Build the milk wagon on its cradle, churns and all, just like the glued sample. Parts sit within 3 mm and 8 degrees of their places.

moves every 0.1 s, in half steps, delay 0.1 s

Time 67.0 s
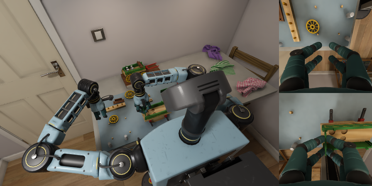C548 R494669373508599490596495528000t519494630i519507630m481507631r481494631e564625389 L433663355497600496532497405015t519515631i519484631m481484631r481516631e408619289

hold
hold
hold
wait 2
R506508496509498505500
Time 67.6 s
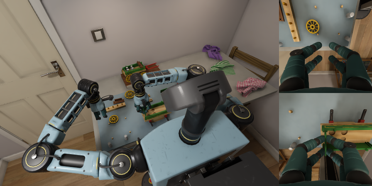C548 R494670373508599490595495530000t519494630i519507630m481507631r481494631e563625389 L433663355497600496532497405015t519515631i519484631m481484631r481516631e408619289

R506518494516498510500
R507526492
R504528493507500504500
R503526497
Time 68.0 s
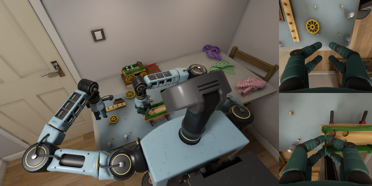C548 R494673372504600497595497530000t519494630i519507630m481507631r481494631e565626390 L433663355497600496532497405015t519515631i519484631m481484631r481516631e408619289

R502520501t500527482i500458459
hold
hold
R503500499
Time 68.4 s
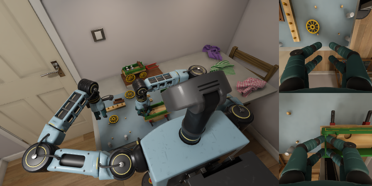C548 R494676372504600497595497530000t519494630i519507630m481507631r481494631e565627390 L433663355497600496532497405015t519515631i519484631m481484631r481516631e408619289

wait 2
Rt500515492i500474483m500473483r500526484
Rt500501500i500501500m500499500r500499500
Rt500498500i500502500m500502500r500498500
Rt500496500i500504500m500504500r500496500
Rm500503499
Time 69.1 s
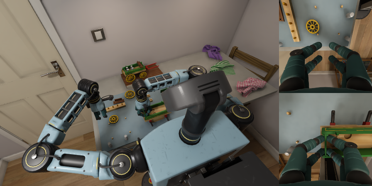C548 R494676372504600497595497530003t519491630i519510631m481510631r481491631e565627390 L433663355497600496532497405015t519515631i519484631m481484631r481516631e408619289

hold
Rt500498500i500502500m500503500r500497500
Rt500498501i500502500
Rt500498501i500502500
R503498499t500498501
R503490499m500501500r500499500
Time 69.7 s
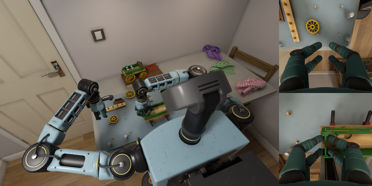C548 R494676372504600497595497530010t519487631i519513631m481513631r481487631e565627390 L433663355497600496532497405015t519515631i519484631m481484631r481516631e408619289

R503478499
R503466499
R504458499
R503464499
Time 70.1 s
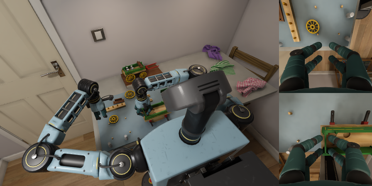C548 R494672372504600497595497530011t519486631i519514631m481514631r481486631e565625390 L433663355497600496532497405015t519515631i519484631m481484631r481516631e408619289

R503478499
hold
hold
hold
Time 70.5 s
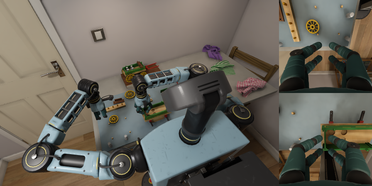C548 R494669372504600497595497530011t519486631i519514631m481514631r481486631e565623390 L433663355497600496532497405015t519515631i519484631m481484631r481516631e408619289

R513494517500504500500t500497500i500503500m500503500r500497500
R527492537500510500500
R548492569502530501500i500503500
R562496595501552503500t500499500
R575498619501574503500
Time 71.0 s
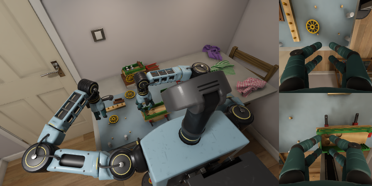C548 R499668380503600497598497520017t519483631i519516631m481517631r481483631e573623392 L433663355497600496532497405015t519515631i519484631m481484631r481516631e408619289

R582500632501588503500
R584500637502596501500
R585498639502598501500
R585500635502598501500
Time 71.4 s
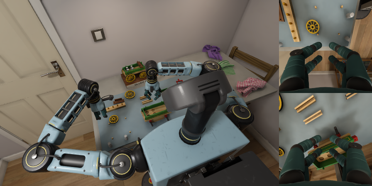C548 R512668402500600496595499468017t519483631i519517631m481517631r481483631e587624393 L433663355497600496532497405015t519515631i519484631m481484631r481516631e408619289

R585504629504596501500
R579514616504590501500
R569526602504582499500
R554544582503570499500
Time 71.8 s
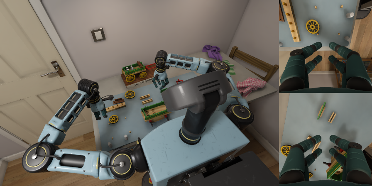C548 R524669422497600497568500426018t519483631i519517631m481517631r481483631e594624393 L433663355497600496532497405015t519515631i519484631m481484631r481516631e408619289

R542560563503560499500
R527574539503544499500
R517578519504528499500
R507570504
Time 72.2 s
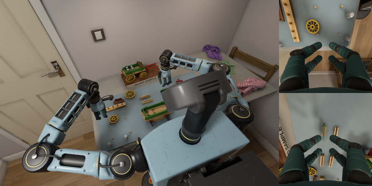C548 R532680435497600499533500406018t519483631i519517631m481517631r481483631e596630393 L433663355497600496532497405015t519515631i519484631m481484631r481516631e408619289

R503552499
R501528498
R501512498
hold
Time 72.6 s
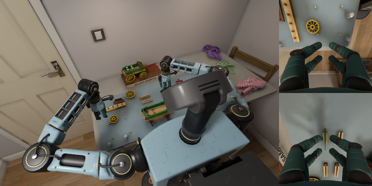C548 R532688435498600501530501405018t519483631i519517631m481517631r481483631e596633393 L433663355497600496532497405015t519515631i519484631m481484631r481516631e408619289

hold
hold
R501512498
R501522498
R501528498
